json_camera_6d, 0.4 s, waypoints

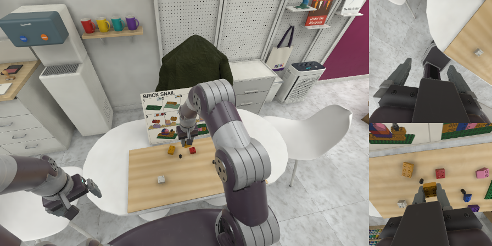R 12 102 847, -1 66 75, 96 -19 19, 31. L -337 260 543, 0 66 75, 83 -42 37, 94. Base. Camera 817, 0 -67 -75
{"right": {"position": [0.012, 0.102, 0.847], "rotation": [-0.270, -0.723, 0.636, 0.963, -0.193, 0.188], "gripper": 0.031}, "left": {"position": [-0.337, 0.260, 0.543], "rotation": [-0.565, -0.617, 0.549, 0.825, -0.423, 0.375], "gripper": 0.094}, "base": [0.000, 0.000, 0.000]}

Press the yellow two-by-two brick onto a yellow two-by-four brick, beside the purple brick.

{"right": {"position": [0.177, 0.117, 0.835], "rotation": [-0.227, -0.726, 0.650, 0.974, -0.170, 0.149], "gripper": 0.022}, "left": {"position": [-0.336, 0.260, 0.544], "rotation": [-0.565, -0.617, 0.548, 0.825, -0.421, 0.376], "gripper": 0.094}, "base": [0.000, 0.000, 0.000]}
